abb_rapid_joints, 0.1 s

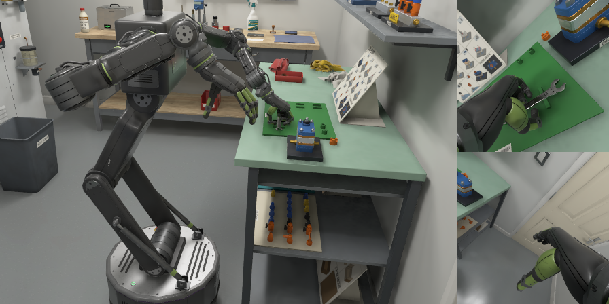R joints 112 106 -86 123 -93 79 -163, 342 -451 1136, 1 -1 -100, 100 0 1, 96, tips 15 -12 123, 21 106 124, 4 106 125, -13 107 122, -28 104 102. L joints 69 48 -99 112 26 -65 85, 481 174 864, 3 1 -100, -100 -1 -3, 14, tips 17 -26 106, 17 -68 108, 6 -43 74, -10 -40 66, -21 -39 60. Torso joints 475. Base. Camera 450 -1364 1489, -11 89 -44, 99 13 2
T_ROB_R: MoveAbsJ [112.1,105.9,-86.1,122.9,-92.8,78.7,-162.9], vmax, fine, tool0;
T_ROB_R: g_MoveTo 96.0;
T_ROB_R: Set_thumb [15.0,-12.0,123.1];
T_ROB_R: Set_index [21.1,105.7,124.2];
T_ROB_R: Set_middle [4.0,106.3,125.3];
T_ROB_R: Set_ring [-12.5,106.7,121.6];
T_ROB_R: Set_little [-28.1,104.4,102.2];
T_ROB_L: MoveAbsJ [69.0,47.7,-99.1,112.0,25.9,-64.6,84.9], vmax, fine, tool0;
T_ROB_L: g_MoveTo 14.3;
T_ROB_L: Set_thumb [16.8,-26.2,105.9];
T_ROB_L: Set_index [17.2,-67.7,107.6];
T_ROB_L: Set_middle [6.2,-43.3,73.9];
T_ROB_L: Set_ring [-9.9,-40.1,66.1];
T_ROB_L: Set_little [-21.2,-38.9,59.6];
Set_torso [474.6];
Set_base [0.0,0.0,0.0];

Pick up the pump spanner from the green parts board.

T_ROB_R: MoveAbsJ [112.1,106.0,-86.2,123.0,-92.9,78.6,-162.9], vmax, fine, tool0;
T_ROB_L: MoveAbsJ [68.7,48.2,-100.3,113.6,20.7,-65.1,88.3], vmax, fine, tool0;
T_ROB_L: g_MoveTo 14.5;
T_ROB_L: Set_thumb [17.1,-25.9,107.0];
T_ROB_L: Set_index [17.0,-68.0,107.8];
T_ROB_L: Set_middle [6.2,-43.4,74.0];
T_ROB_L: Set_little [-21.4,-39.2,59.6];
